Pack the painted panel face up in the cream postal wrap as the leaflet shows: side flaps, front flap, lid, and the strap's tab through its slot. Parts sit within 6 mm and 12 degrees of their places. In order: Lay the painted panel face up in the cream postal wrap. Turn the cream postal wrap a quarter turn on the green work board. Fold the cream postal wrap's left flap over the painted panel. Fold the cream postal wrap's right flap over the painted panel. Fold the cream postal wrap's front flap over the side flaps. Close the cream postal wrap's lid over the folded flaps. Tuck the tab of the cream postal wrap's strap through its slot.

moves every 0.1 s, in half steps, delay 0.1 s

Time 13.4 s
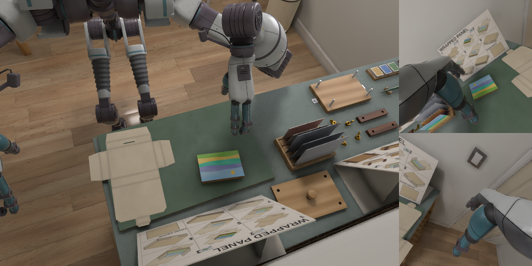C560 R407656308500600500522500402119t521487652i530630654m506630655e312668364 L537670371500600500478500598119t521513652i530370654m506370654e587698452

hold
R500496500 L500496500
R500488500e497486504 L500488500e502486504
R501478502e495472507 L500478500e503474510
R499466503e495460509 L499468503e503462512
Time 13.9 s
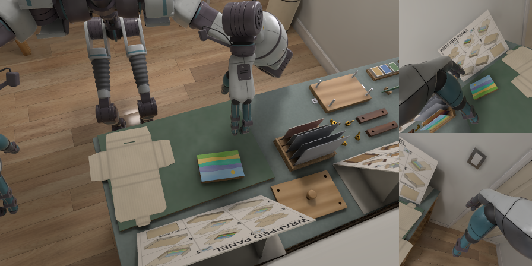C560 R407654308500600500522500402119t521487652i530630654m506630655e312664365 L537667371500600500478500598119t521513652i530370654m506370654e587695452

R499460503e495454509 L499462503e503458510
R498452501e497448508 L501454502e501452506
R500446500e499444507 L500446500e501446502
R500444500e501446506 L500444500e500446500
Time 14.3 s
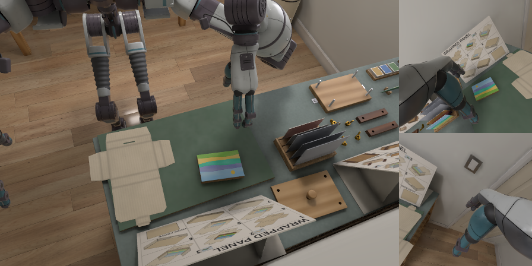C560 R407643309500600500522500402119t521487652i530630654m506630655e312653366 L537658371500600500478500598119t521513652i530370654m506370654e588685453

R500448500e501448506 L500448500498500501500e499450503
R500454500497500499500e499452507 L500452500e500454504
R500460500e497456508 L500460500e500458504
R500462500e498458505 L500462500e499460503
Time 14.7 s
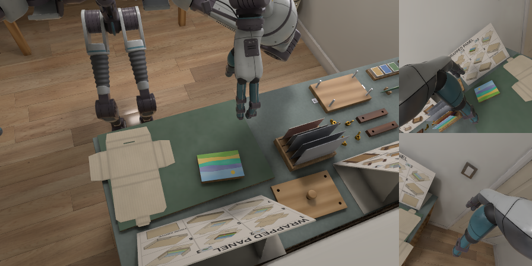C560 R407633309500600499522499402119t521487652i530630654m506630655e312643368 L537647371500600500478500598119t521513652i530370654m506370654e587675454

R500464500e500462504 L500466500e498464505
R500460500e500458504 L500460500e498458505
R500454500e501452506 L500454500499500498500e499454503
R500454500e499452507 L500454500e499454503
